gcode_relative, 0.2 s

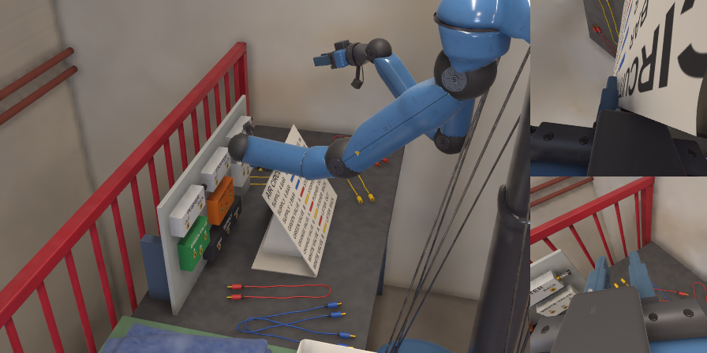R 482 -432 460, 83 -44 -34, -47 -88 0, 28. L 538 -146 251, -29 -77 -56, 87 3 -49, 7. Base. Camera 134 1353 1157, 25 -81 -53, -96 -28 -3

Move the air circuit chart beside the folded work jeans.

T2 G91 G1 X-2.1 Y1.6 Z15.1 A0.0 B0.0 C0.0 S0.3
